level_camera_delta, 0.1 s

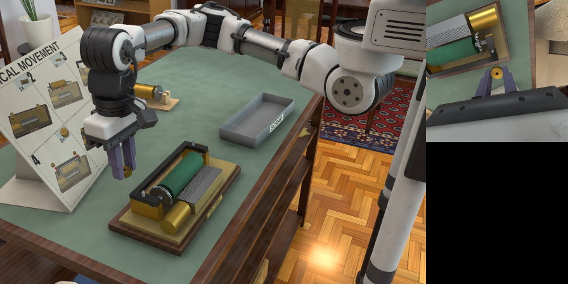R -162 422 597, 0 100 0, -48 0 -88, 24. Base. Camera 1391, 0 52 85, 100 0 0

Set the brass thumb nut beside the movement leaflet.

R464515518500542500476 B500500500
